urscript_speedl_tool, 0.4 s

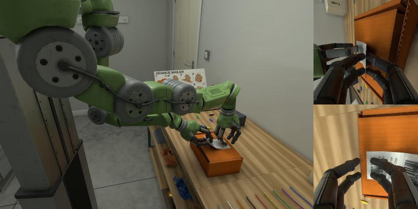R 329 507 683, 13 99 2, -98 14 -16, 20, tips 19 -19 147, 18 18 147, -18 18 147, -18 -18 147. L 229 493 669, 80 59 13, -58 81 -10, 0, tips 18 7 147, 18 -9 147, -18 -8 146, -18 7 146. Base. Camera 1464, -1 42 91, 100 2 0

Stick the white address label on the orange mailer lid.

speedl(in_tool([0.000, -0.001, 0.001, 0.00, 0.00, 0.00]), a=5) # right
rq_move(202) # right
set_thumb([0.000, 0.000, 0.000]) # right
set_index([0.000, 0.003, 0.001]) # right
set_middle([0.000, 0.003, -0.002]) # right
set_ring([0.000, 0.000, 0.000]) # right
speedl(in_tool([0.000, -0.001, 0.001, 0.00, 0.00, 0.00]), a=5) # left
rq_move(199) # left
set_thumb([0.000, 0.044, -0.003]) # left
set_index([0.000, -0.022, 0.000]) # left
set_middle([0.000, -0.025, 0.000]) # left
set_ring([0.000, 0.045, 0.002]) # left
set_base([0.000, 0.000, 0.000])
